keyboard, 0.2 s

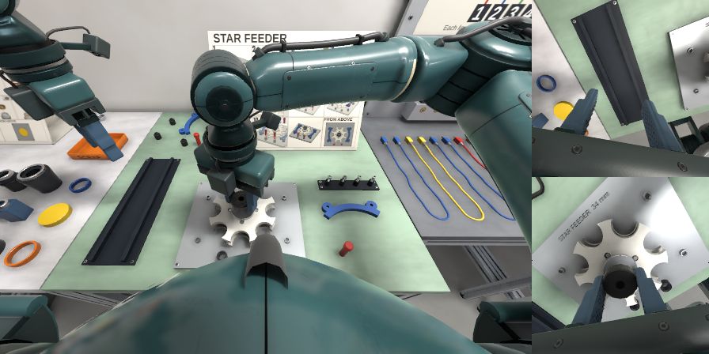R -47 297 202, 0 100 0, 90 1 -44, 38. L -290 216 264, 0 100 -1, 83 0 -56, 57. Base. Head 0 49. Camera 377, 0 75 66, 100 0 0

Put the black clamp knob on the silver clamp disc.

R> e20 z15
